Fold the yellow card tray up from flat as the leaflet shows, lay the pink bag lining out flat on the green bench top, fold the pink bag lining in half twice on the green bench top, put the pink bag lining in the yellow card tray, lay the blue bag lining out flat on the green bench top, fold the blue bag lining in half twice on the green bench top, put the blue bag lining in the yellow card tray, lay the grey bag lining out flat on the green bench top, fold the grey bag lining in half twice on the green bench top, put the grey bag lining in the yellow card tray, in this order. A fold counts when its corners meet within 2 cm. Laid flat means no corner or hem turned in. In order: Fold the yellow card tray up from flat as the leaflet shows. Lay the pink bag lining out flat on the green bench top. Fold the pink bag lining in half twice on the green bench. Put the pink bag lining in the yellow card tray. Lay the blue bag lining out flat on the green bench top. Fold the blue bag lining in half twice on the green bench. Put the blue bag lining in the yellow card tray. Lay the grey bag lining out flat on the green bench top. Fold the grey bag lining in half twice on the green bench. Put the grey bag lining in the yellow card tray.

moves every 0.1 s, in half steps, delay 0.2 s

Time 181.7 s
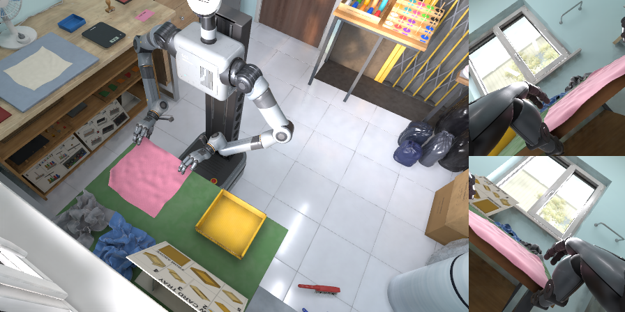C558 R406815466469567433472426439060t517508624i527585625m506584625r487540566e399756585 L466815426451567444544574550070t517502624i527415625m506415625r487460567e578761450

R506498513t500510500i499489500m500488500 L510500511i499511500m500513500
R506498513t500509500i499488500m500488500 L510500511t500501500i499512500m500513500
R504498513t500509500i499487500m500488500 L510500511i499513500m500513500
R503498510t500510500i499487500m500489500 L508498507i499513500
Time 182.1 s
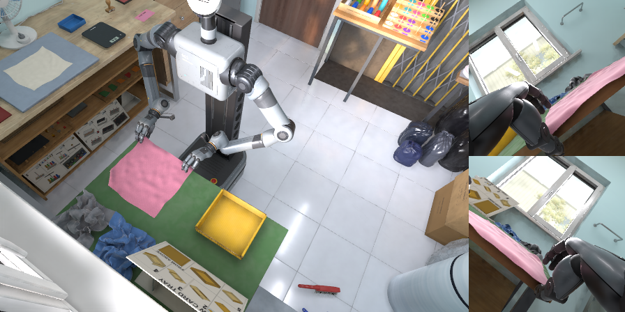C558 R407815469469567433472426439033t517521624i526571625m506568625r487540566e399755586 L468815429451567444544574551056t516503624i526429625m506432625r487460567e579760451

R502500504t500510500i499493500m500494500 Lt500494501i500502499m500501499
Rt500503499i500497499m500499499 Lt500499500i500500499m500500499
Rt500506498i500495498m500496498r500500499 Lt500496500i500503500m500503500
Rt500503500i500498500m500499500r500500501 Lt500492499i500504500
